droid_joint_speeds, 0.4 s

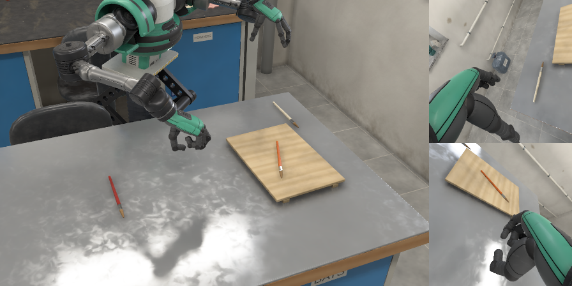R joints 57 90 -42 74 -65 69 127, 475 -572 119, 4 -5 -100, 84 54 0, 12, tips 18 28 106, 17 65 108, 6 43 74, -10 40 66, -21 39 59. L joints 85 12 -52 103 42 -115 62, 501 -15 224, 0 0 -100, -100 0 0, 96, tips 15 12 123, 21 -106 124, 4 -106 125, -13 -107 122, -28 -104 102. Torso joints 225. Camera 948 -1498 861, -33 76 -57, 92 40 0

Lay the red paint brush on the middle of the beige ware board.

[-0.18, 0.39, -0.43, -0.28, 0.81, 0.02, -1.00, 0.88, 0.000, 0.000, 0.000, 0.000, 0.000, 0.000, 0.000, 0.000, 0.000, 0.000, 0.000, 0.000, 0.000, 0.000, 0.000, 0.00, 0.00, 0.00, 0.00, 0.00, 0.00, 0.00, 0.00, 0.000, 0.000, 0.000, 0.000, 0.000, 0.000, 0.000, 0.000, 0.000, 0.000, 0.000, 0.000, 0.000, 0.000, 0.000, 0.000]
